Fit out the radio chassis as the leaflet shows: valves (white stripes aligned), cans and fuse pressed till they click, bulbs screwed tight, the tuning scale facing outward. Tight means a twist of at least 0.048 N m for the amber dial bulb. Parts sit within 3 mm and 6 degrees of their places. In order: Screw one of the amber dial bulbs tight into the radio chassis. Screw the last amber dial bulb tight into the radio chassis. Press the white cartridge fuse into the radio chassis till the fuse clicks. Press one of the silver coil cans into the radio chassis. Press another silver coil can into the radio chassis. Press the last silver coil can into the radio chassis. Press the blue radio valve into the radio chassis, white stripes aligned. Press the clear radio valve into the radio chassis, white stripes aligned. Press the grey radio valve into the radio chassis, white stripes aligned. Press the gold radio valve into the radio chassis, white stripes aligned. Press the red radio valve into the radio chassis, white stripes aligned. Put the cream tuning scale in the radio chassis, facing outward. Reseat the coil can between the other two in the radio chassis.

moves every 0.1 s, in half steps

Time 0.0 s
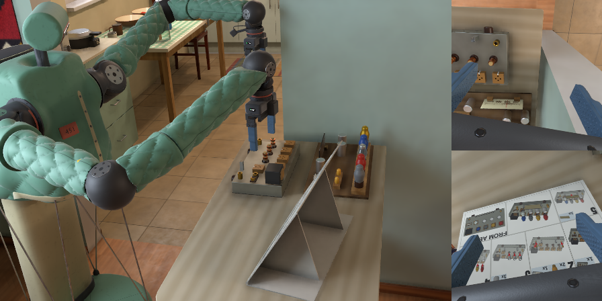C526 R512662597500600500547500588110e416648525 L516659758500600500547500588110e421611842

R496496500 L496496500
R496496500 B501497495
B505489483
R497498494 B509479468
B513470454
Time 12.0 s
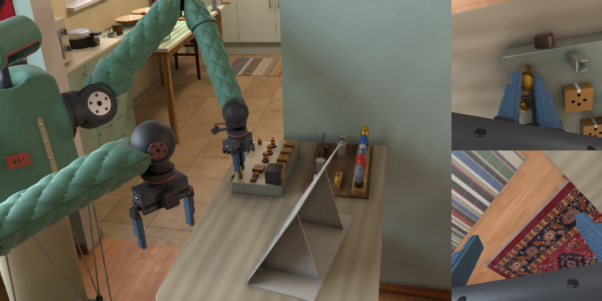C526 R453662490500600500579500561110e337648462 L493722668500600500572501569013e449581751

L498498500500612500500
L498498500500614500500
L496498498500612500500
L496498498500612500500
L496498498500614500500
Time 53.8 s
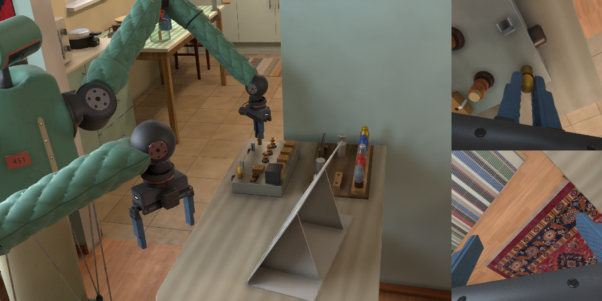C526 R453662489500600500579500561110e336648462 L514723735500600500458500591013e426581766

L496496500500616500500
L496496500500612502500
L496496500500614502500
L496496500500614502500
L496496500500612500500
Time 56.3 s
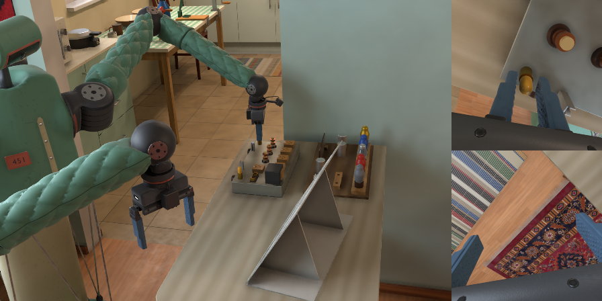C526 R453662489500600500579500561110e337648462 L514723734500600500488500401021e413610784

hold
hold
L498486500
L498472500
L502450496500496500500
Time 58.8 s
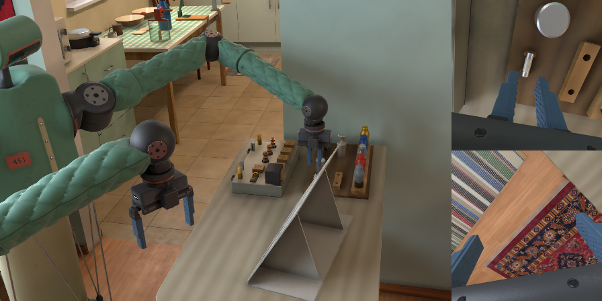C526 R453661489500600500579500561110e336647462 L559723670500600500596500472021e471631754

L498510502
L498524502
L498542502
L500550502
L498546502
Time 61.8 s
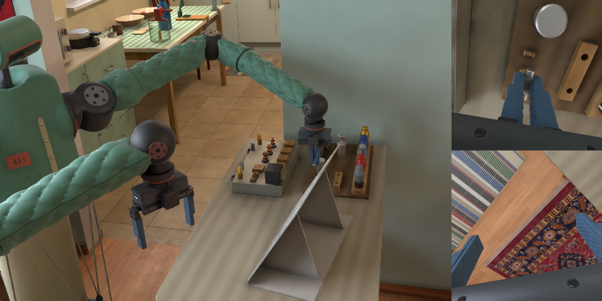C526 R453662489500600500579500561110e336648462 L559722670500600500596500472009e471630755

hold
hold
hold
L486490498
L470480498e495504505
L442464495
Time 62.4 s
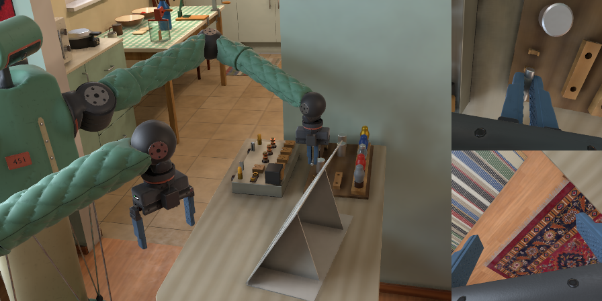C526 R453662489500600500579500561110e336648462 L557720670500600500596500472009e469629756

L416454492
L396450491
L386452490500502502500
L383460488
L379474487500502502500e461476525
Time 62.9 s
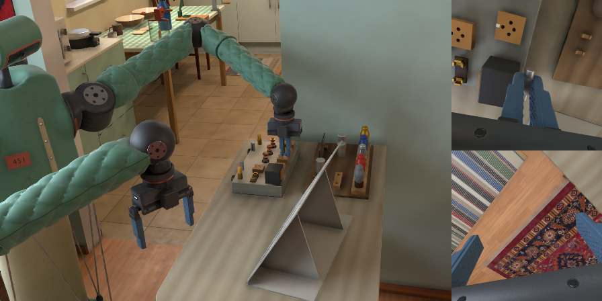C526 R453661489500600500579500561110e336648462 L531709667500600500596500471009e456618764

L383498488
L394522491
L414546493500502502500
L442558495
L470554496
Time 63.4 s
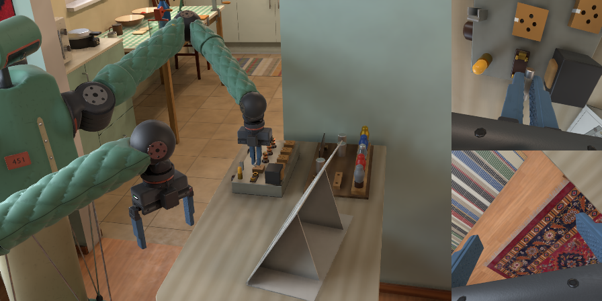C526 R453661489500600500579500561110e337648462 L507717665500600500595500470009e450614767

L486540498
L494516501
L496502501
hold
hold
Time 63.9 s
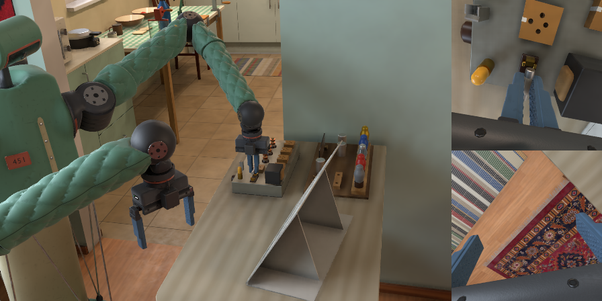C526 R453661490500600500579500561110e337648462 L505722665499600500595501470009e452614766

L498504500500500498500
L498510500
L498514502
L498514502e517518492
L496512500e517520494
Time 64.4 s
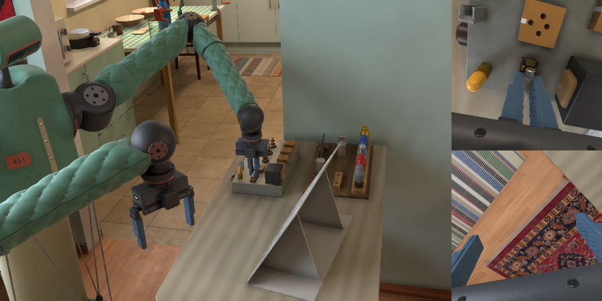C526 R453662489500600500579500561110e337648462 L505726665500600500595500470009e453615766

L498510500
L498510500
L498512502
hold
hold
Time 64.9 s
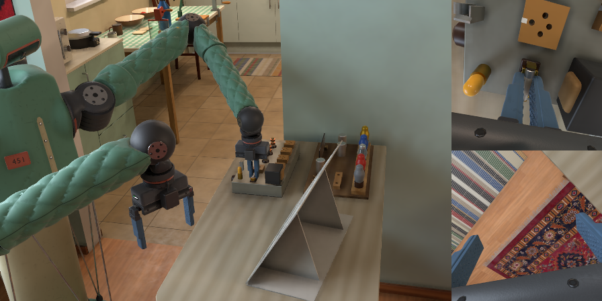C526 R453662489500600500579500561110e337648462 L505727664500600500595500470009e454616766

L498500502
L498494502
hold
hold
hold
L498494500500500498514
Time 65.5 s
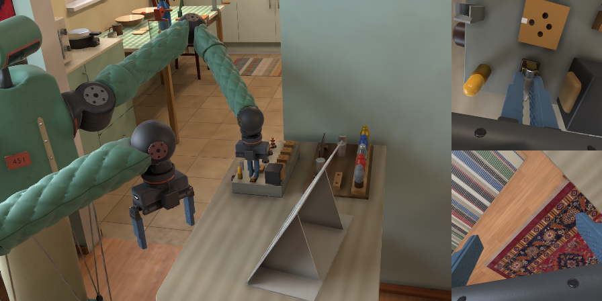C526 R453662489500600500579500561110e337648462 L505727664500600500595500470009e453616766

L498494500500500498507
hold
L498496502
hold
hold
L498488500
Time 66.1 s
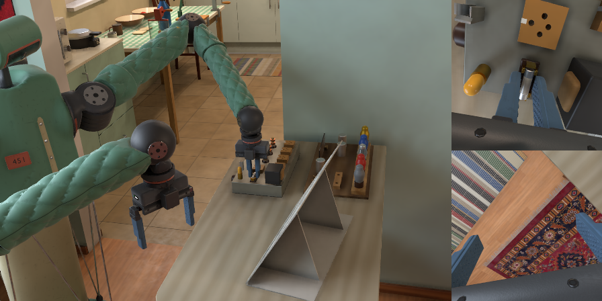C526 R453662490500600500579500561110e337648462 L505727665501600500595499470016e453616766

L498474500
L504454502500498500500
L515432508500496500500
L537426513500490500503
L558440521500486500500e506510497
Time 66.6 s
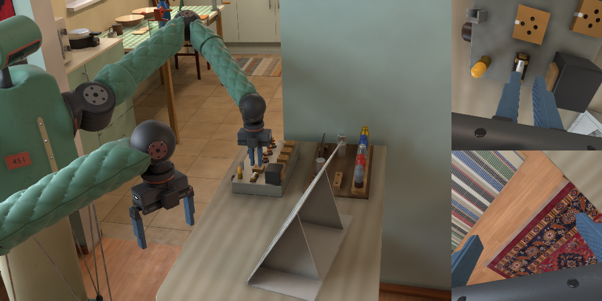C526 R453661490500600500579500561110e337647462 L509715666501600500596499473016e449613768

L583466528500480500525e521520491
L603492533500474500500e536528482
L616506538500470500510e547532476
L616512540500468500500e550536474
L616512540500466498500
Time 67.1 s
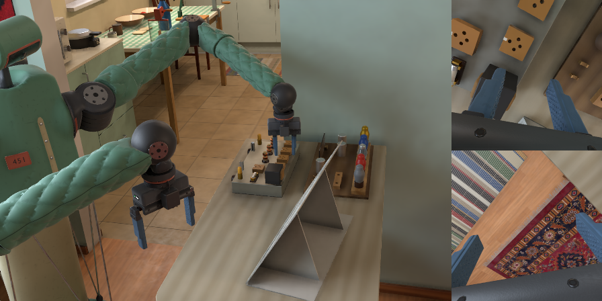C526 R453662490500600500579500561110e337647462 L537712675499600500600501497050e455618765

L614514538500468498500
L610516538500474498500
L604524537500478498500
L575526527500484498500
L544526516
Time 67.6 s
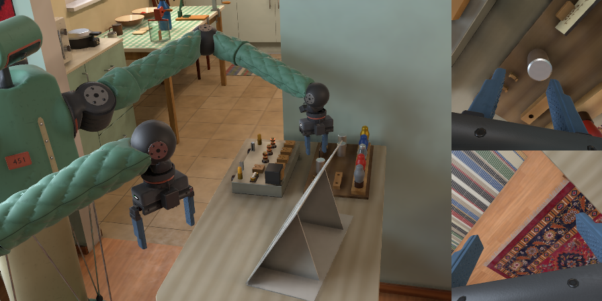C526 R453662490500600500579500561110e336648462 L564719684499600499598501519050e466626758

L517518506
L504506502
hold
hold
hold
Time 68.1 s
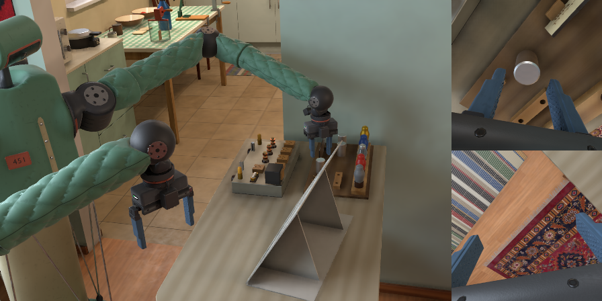C526 R453661489500600500579500561110e336648462 L567721685500600500598500520050e468628757

hold
L498508500500498500500
L496518501
L496534501
L498542502
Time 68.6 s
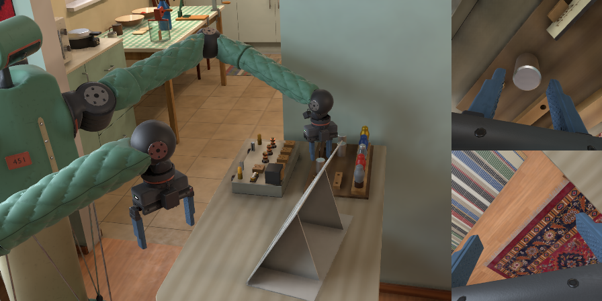C526 R453662489500600500579500561110e336648462 L567726685500600500598500521050e469628756

L498538500
L498524500502500500473
L498512500
L498502500500500498500
L498496502
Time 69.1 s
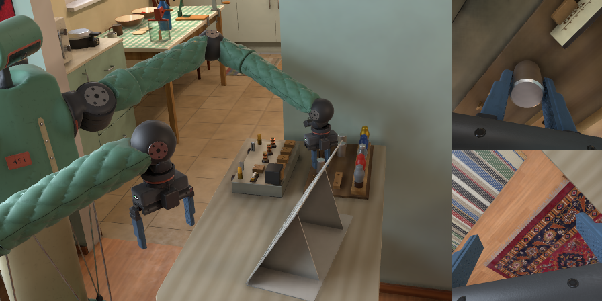C526 R453662489500600500579500561110e336648462 L567733685500600500598500521033e471630755

hold
hold
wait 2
L498494500
L498482500
L498468502
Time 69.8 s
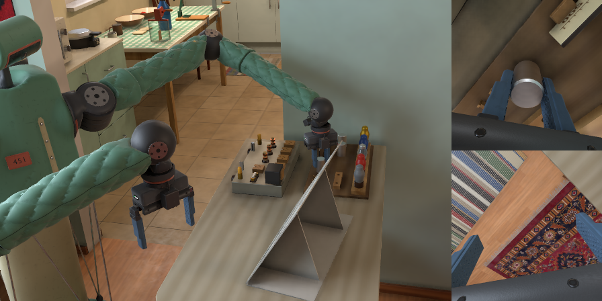C526 R453662490500600500579500561110e336648462 L567731685500600500598499521033e470630755

L496444501
L496430500e498506504
L498436500
L498458502
L498478502
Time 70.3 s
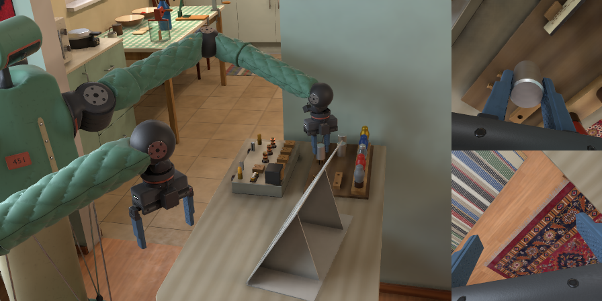C526 R453661489500600500579500561110e336648462 L567718685501600500598499521033e467628757

hold
hold
hold
L484492502500498500500
L465488506500494500500
L438482515500484500500
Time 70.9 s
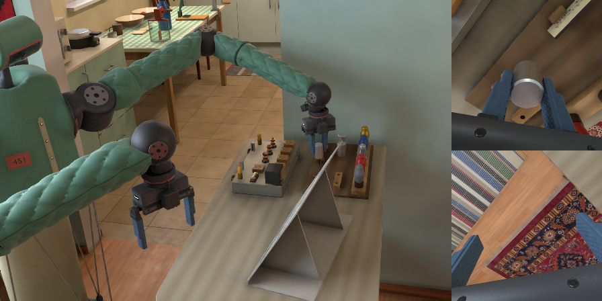C526 R453662490500600500579500561110e336648462 L564717686500600500597500523033e465626759

L413476522500476500500
L392472525498466500500
L382470528498460502500
L382470528500458502500
L384474528500458502500e430454530
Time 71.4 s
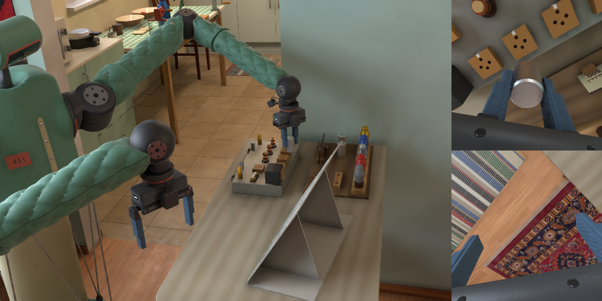C526 R453661490500600500579500561110e336648462 L537711692501600500586499551033e446610769

L394482523500466502500e439466525
L409494521500474502500
L438506515500484502500
L467514508
L488510503
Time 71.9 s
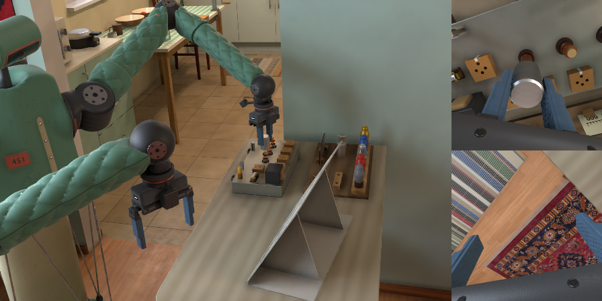C526 R453661489500600500579500561110e337648462 L518710696500600500574500567033e433602774

hold
hold
hold
L496502501
L496510501
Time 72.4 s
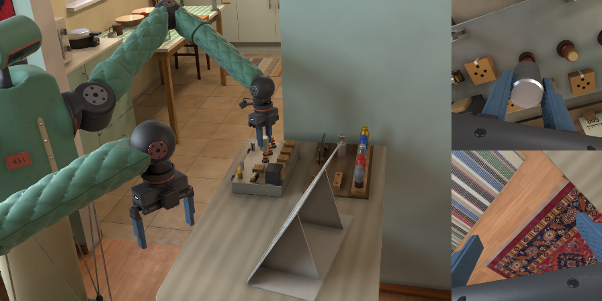C526 R453661490500600500579500561110e337648462 L517712696500600500574500567033e433602774

L498520500500498500500
L498526500
L498530500
L498528502
L498526502
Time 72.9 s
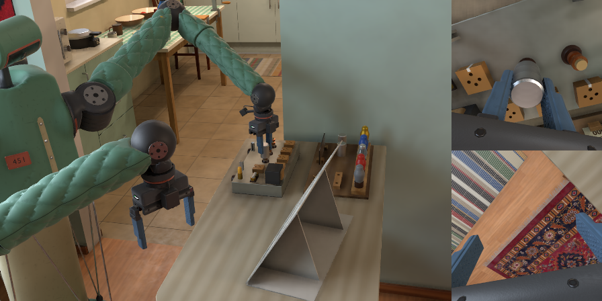C526 R453662490500600500579500561110e337648462 L517720696499600500574500568033e436604773

L498522500
L496520500
L496516501
L498508502
hold
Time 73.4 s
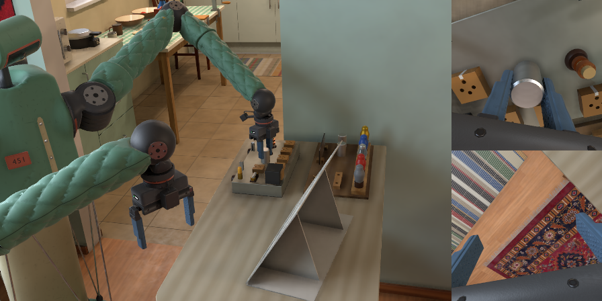C526 R453661489500600500579500561110e337648462 L517724696500600500574500568033e438605772

hold
hold
L496500500
L496494500
hold
hold
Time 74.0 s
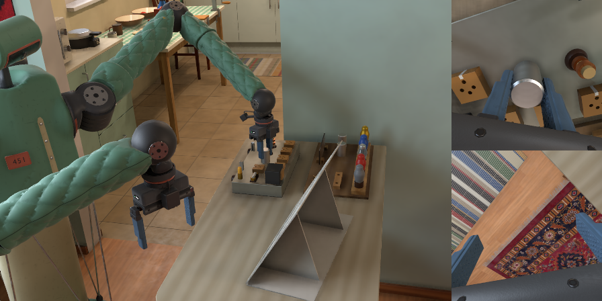C526 R453662490500600500579500561110e337648462 L517724696499600500574500568033e438605772

hold
hold
L496494500500500500514
L496494500500500500511
hold
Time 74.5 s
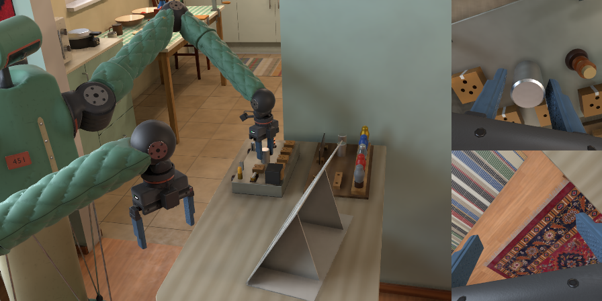C526 R453661489500600500579500561110e336648462 L517724696499600500574500568046e438604772

L498494502
L500494502
L500480502
L498460500e496504503
L502426500500498498500e483496508
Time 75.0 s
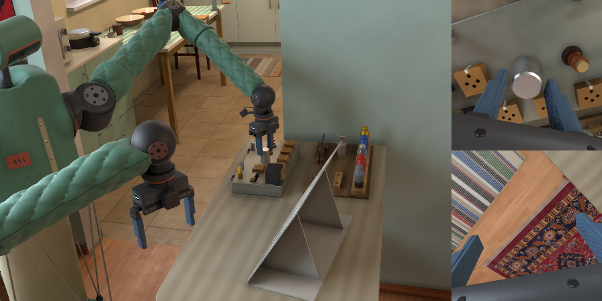C526 R453662490500600500579500561110e337648462 L517718696499600500573500568044e436604772

L510402503500496498500e481490506
L529410510500492500500e498494500
L553436515500488502503e521508493
L586472523500482500500e551524482
L607502529500480500506
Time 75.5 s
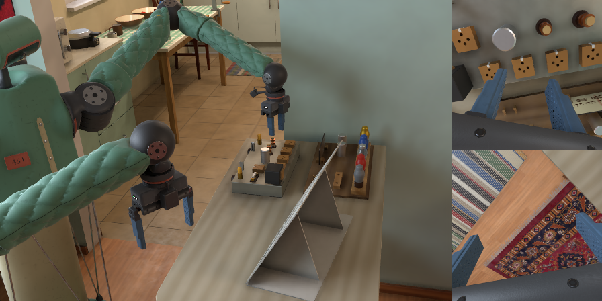C526 R453662489500600500579500561110e337648462 L532703700500600500566500576050e435603773

L621518533500476500500
L623524533500474498500
L623526533500472498500
L625526533500472498500
L627528534502472498500
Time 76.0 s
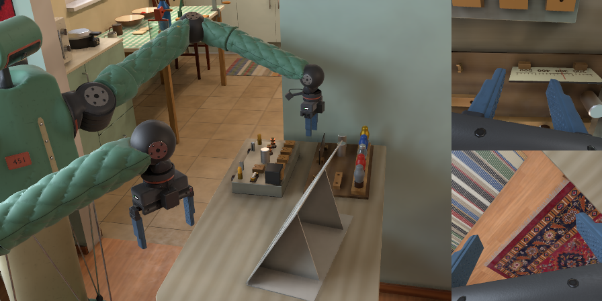C526 R453662489500600500579500561110e336648462 L565710709499600499546501589050e455614764

L623530533502474496500
L617536533500478496500
L603540531500484498500
L568536520502490498500
L535530510
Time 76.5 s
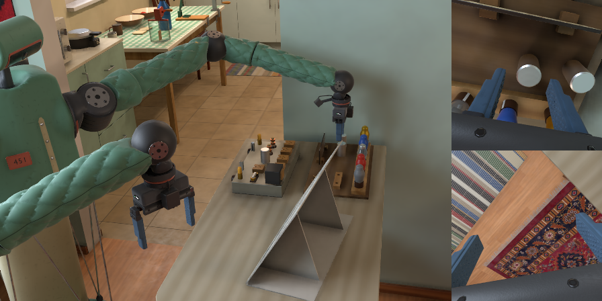C526 R453662490500600500579500561110e336648462 L591720716499600500531501595050e472630753

L511514505
hold
hold
hold
hold
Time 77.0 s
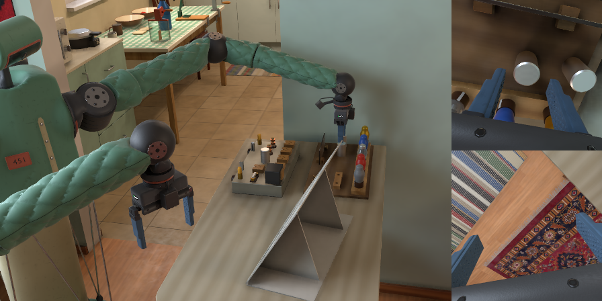C526 R453662489500600500579500561110e336648462 L592721716500600500531500595050e474632752

hold
L498496502
L498496502
hold
hold
L498506500
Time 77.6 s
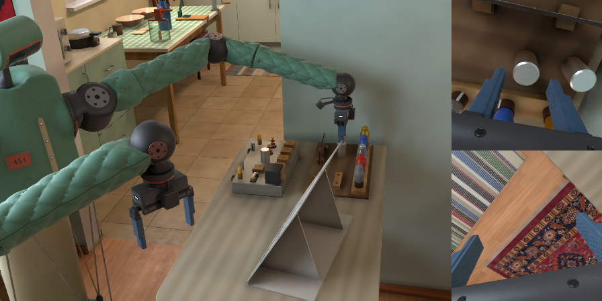C526 R453662489500600500579500561110e336648462 L592722716500600500531500595050e474632752

L496518500
L496534500
L496542500
L498538500
L498524502498500500473
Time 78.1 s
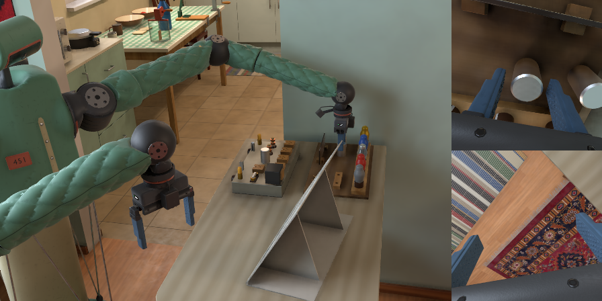C526 R453662490500600500579500561110e336648462 L592731716500600500531500595050e476634750

L496510500
L496500500
hold
L498496500
hold
hold
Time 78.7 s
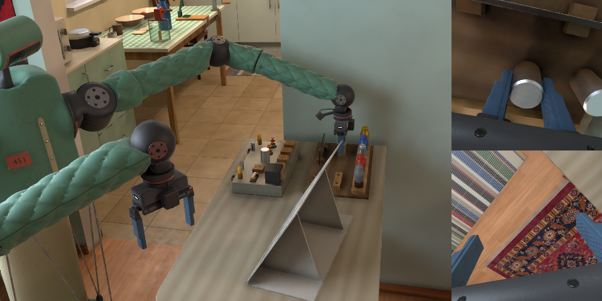C526 R453662490500600500579500561110e336648462 L592733716500600499531501595033e476635750

hold
L498494500
L498484500
L498468500
L496444501
L496428501
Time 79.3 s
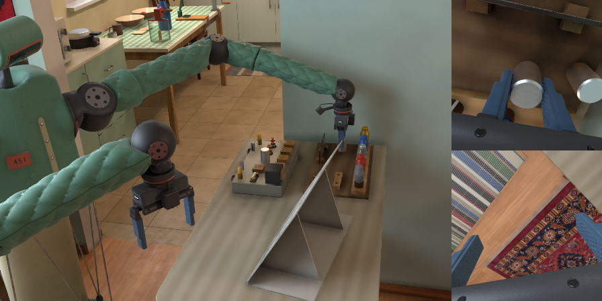C526 R453662490500600500579500561110e336648462 L592725716500600499531501595033e475633751

L496434501
L498454502
L498478500
hold
hold
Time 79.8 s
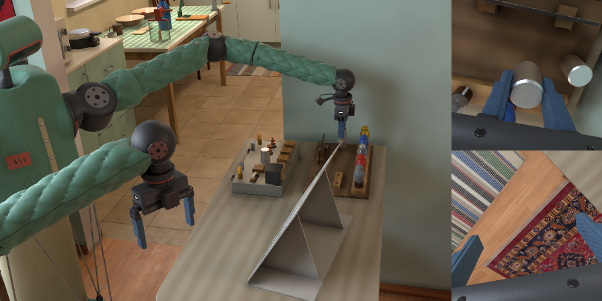C526 R453662490500600500579500561110e336648462 L592718716500600499531501595033e473631752

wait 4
L496494500
hold
hold
hold
L490484503500498498500
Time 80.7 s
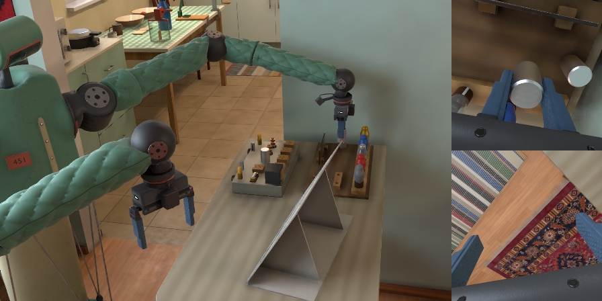C526 R453662490500600500579500561110e336648462 L592718716500600499531501595033e473631752

L475472505500496498500e495502507
L444464509500490500500
L414466514500484500500
L389472519500476500500
L375478521498470500500
